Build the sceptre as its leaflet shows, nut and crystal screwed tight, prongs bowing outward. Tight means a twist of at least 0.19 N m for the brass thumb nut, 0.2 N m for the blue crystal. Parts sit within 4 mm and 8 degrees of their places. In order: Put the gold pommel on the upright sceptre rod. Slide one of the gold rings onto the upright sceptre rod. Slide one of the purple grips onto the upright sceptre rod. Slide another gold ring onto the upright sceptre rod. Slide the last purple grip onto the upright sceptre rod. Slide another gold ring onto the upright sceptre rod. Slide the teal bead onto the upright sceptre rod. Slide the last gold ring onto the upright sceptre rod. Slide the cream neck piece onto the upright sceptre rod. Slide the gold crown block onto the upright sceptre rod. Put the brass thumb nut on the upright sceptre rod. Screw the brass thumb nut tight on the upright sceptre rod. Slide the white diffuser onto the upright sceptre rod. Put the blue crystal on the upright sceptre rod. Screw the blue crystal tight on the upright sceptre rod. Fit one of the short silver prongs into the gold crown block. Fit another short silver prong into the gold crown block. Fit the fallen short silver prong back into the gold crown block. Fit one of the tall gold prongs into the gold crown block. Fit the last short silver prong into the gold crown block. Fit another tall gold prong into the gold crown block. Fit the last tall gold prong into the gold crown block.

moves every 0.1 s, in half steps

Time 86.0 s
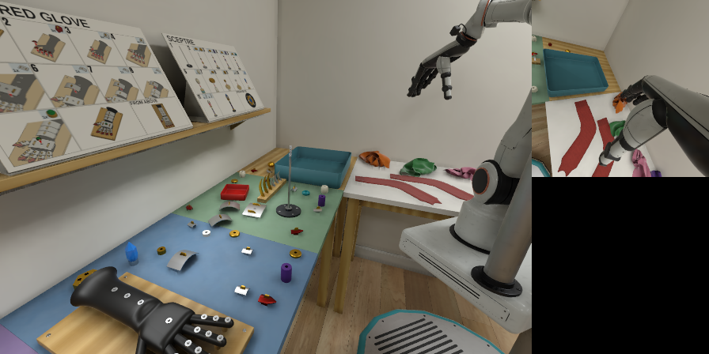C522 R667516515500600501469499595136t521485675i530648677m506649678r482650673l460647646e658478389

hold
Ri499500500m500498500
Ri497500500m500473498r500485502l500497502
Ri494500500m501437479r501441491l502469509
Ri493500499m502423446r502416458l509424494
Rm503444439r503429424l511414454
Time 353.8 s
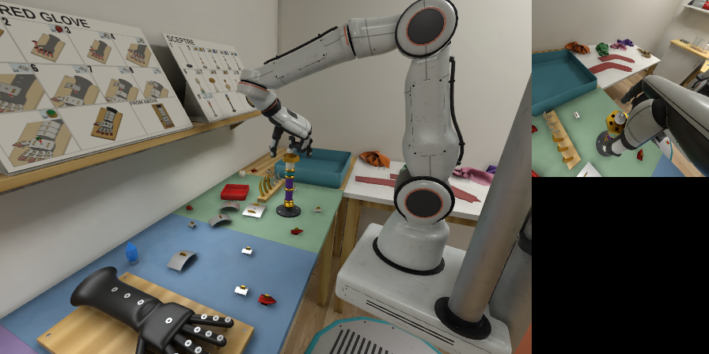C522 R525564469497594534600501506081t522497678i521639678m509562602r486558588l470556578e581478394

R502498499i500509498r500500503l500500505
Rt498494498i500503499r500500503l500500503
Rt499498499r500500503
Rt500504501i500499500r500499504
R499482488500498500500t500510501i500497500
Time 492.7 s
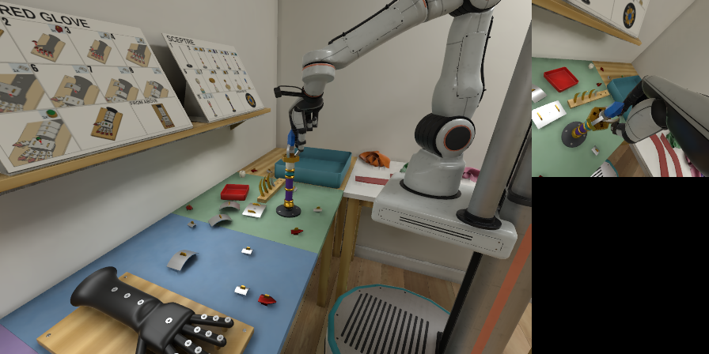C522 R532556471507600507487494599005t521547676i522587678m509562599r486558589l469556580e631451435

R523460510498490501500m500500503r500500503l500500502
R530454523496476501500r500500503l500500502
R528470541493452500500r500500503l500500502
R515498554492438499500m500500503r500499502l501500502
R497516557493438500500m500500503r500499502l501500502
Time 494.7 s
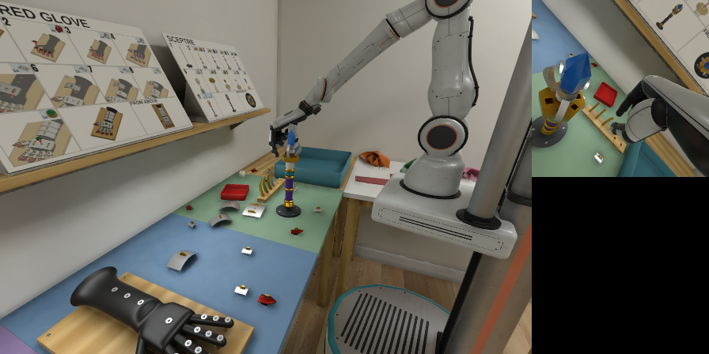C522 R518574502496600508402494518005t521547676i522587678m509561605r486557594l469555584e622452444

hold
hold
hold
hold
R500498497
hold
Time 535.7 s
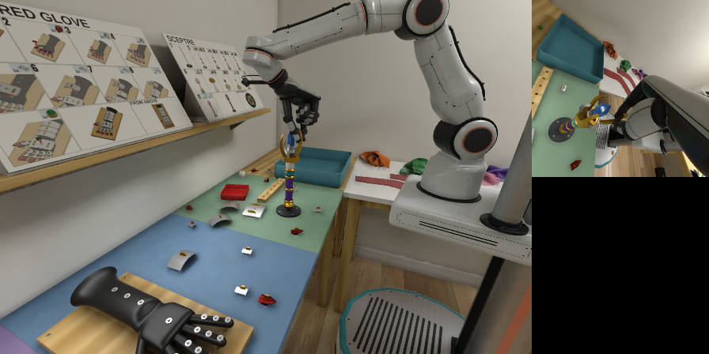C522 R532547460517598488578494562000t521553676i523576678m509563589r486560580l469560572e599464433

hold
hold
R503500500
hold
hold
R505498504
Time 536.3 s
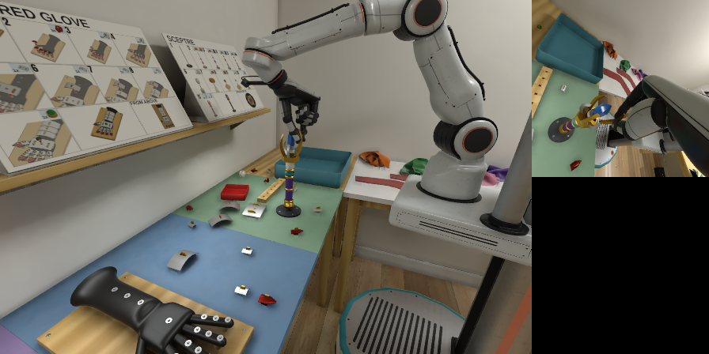C522 R532547460518598488578494562000t521553676i523576678m509563589r486560580l469560572e598465433

hold
hold
hold
hold
R501500504
R499500508
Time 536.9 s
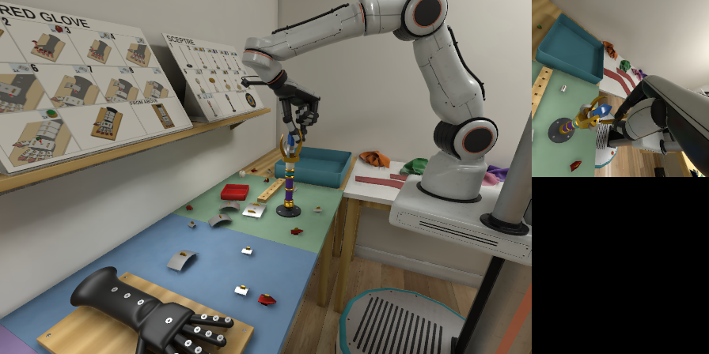C522 R531547461518598488578494562000t521553676i523576678m509563589r486560580l469560572e598465434

R497500510
R497500510
R497500510
R497500510
R500504507
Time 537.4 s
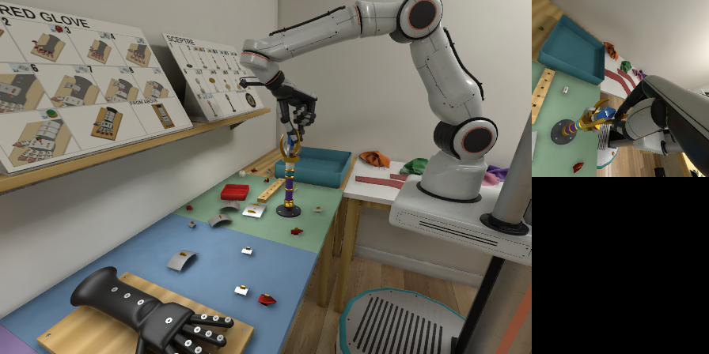C522 R530548463518598488578494562000t521553676i523576678m509563589r486560580l469560572e596466435

R502508503
R503510500
R504510499
R504510499
R503508500
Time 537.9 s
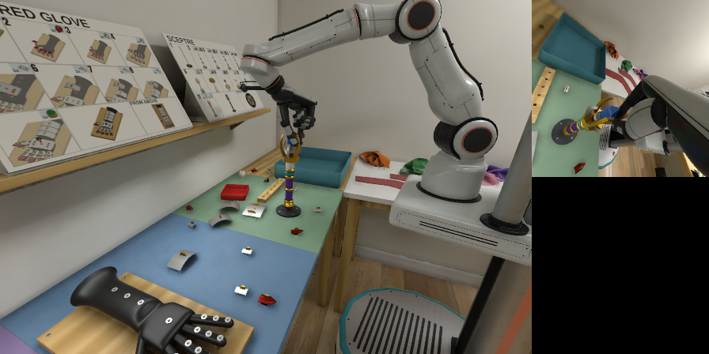C522 R530551463518598488578494562000t521553676i523576678m509563589r486560580l469560572e596466435

R503508500
R503508500t504525491m500501500r499501499
hold
R503498500
hold
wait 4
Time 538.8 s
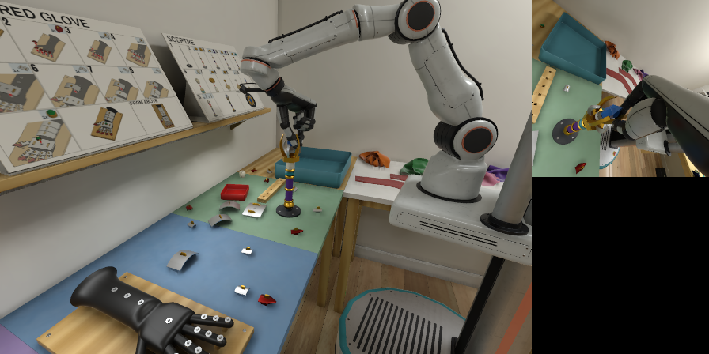C522 R530552463518598488578494562000t521554676i523576678m509564589r485561579l469560572e595467435

Rt504521492i503480492
Rt501509497i501491497
Rt500499500i500501500
Rt500499500i500501500
Rt500499500i500502500
Rt500498500i500502500
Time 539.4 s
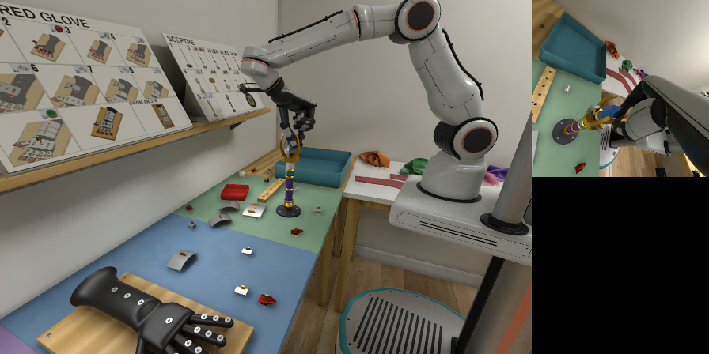C522 R530552463518598488578494562000t521551676i523579679m509564590r485561579l469560572e595467435

Rt500496500i499505500m500500501r500500501l500500501
R504498502t501493500i499508499m500501505r500499502l500499502
Rt500496500m500498509r501497509l501497507
Rt500499500i499504500m500495508r500498506l502495507
Rm500498508r501496506l501498507
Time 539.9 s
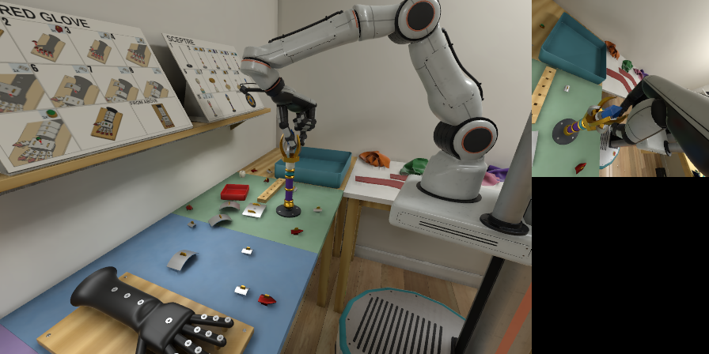C522 R530552464518598488578494562007t521546676i522586678m509562598r486558586l469556578e595467435

Rm500500507r500499507l500500504
Rl500501504
hold
hold
Rr500500501l501499501
Rl501499501
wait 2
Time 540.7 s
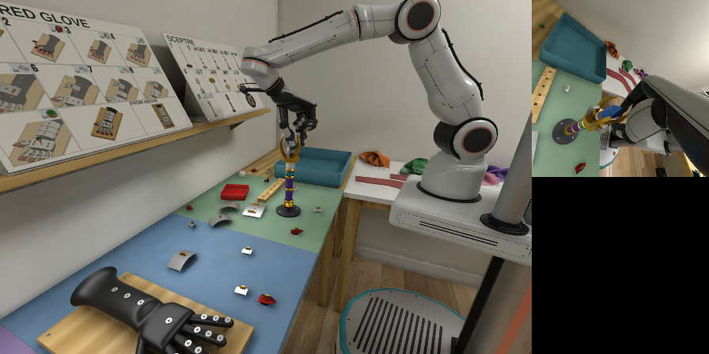C522 R530552464518598488578494562006t521547676i522587678m509562605r486557594l470555584e595467435

R511478492
R520458483501502502500
R535448467505502506500
R550450453507502510500
R561460442510502513500
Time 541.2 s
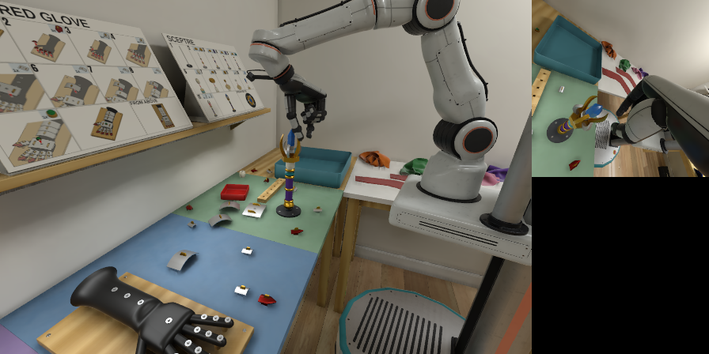C522 R536543457513599491579496561006t521547676i522586678m509562605r486557594l470555584e606460431

R566472441510500513500
R559482446510500510500
R553486453510502510500
R541490465506502508500
R529492476504502505500
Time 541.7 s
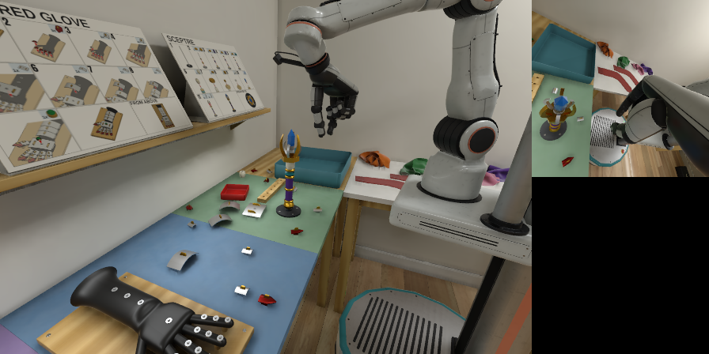C522 R550538444501600500580500560006t521547676i522586678m509562605r486557594l470555584e626453427

R516496488
hold
R501500502
hold
hold
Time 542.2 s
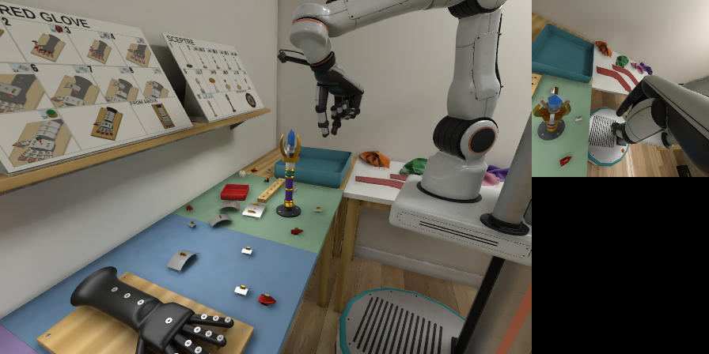C522 R551537442500600500580499560006t521547676i522586678m509562605r486557594l470555584e628453427

hold
hold
hold
hold
hold
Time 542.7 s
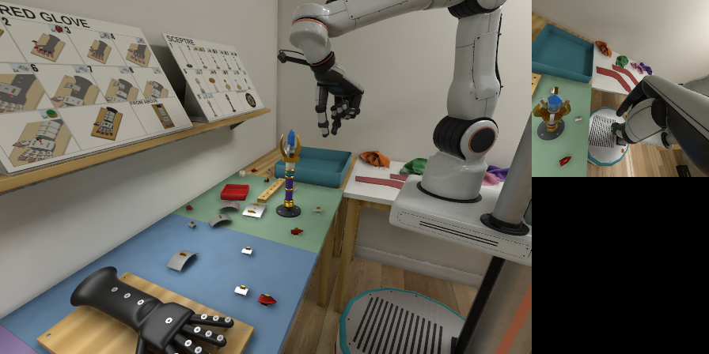C522 R551537442501600500580499560006t521547676i522586678m509562605r486557594l470555584e628453427

hold
hold
hold
hold
hold
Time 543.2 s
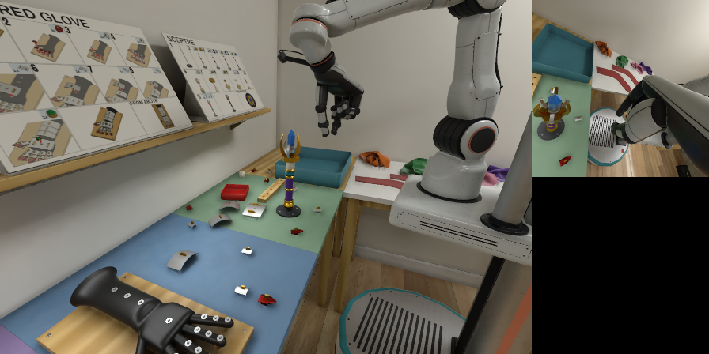C522 R551537442501600500580499560006t521547676i522586678m509562605r486557594l470555584e628453427

done
